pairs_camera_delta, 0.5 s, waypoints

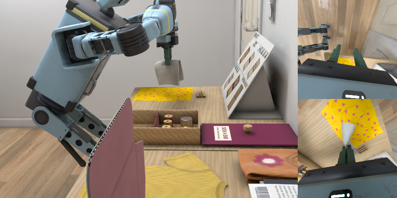R 84 -159 1541, 5 95 29, 49 -28 82, 3. L 97 -282 1867, 5 96 29, 97 2 -23, 40. Base. Camera 467, -5 -95 -29

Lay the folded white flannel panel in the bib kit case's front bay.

R: position x=-115 y=+49 z=-146 rotation rx=+1.5 ry=+26.0 rz=+8.1 grip=-1 | L: position x=+0 y=+0 z=+0
